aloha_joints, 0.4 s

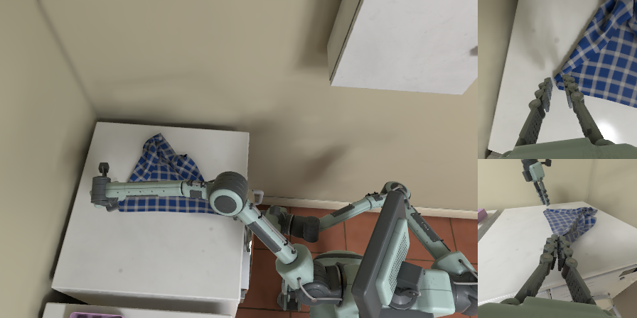R joints 72 -18 -85 106 -163 53 73, 289 435 925, 23 94 -25, 93 -29 -23, 2. L joints 145 39 101 64 46 66 114, 314 817 910, 27 15 -95, 48 -88 0, 24. Torso joints 249. Camera -124 434 2070, 47 0 -88, 6 -100 3
[2.529, 0.675, 1.763, 1.122, 0.808, 1.153, 1.982, 0.20, 1.251, -0.314, -1.490, 1.847, -2.851, 0.926, 1.275, 0.02, 0.249]

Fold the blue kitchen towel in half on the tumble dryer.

[2.670, 0.706, 1.804, 1.195, 0.734, 1.151, 1.609, 0.20, 1.250, -0.314, -1.491, 1.848, -2.852, 0.925, 1.275, 0.01, 0.250]
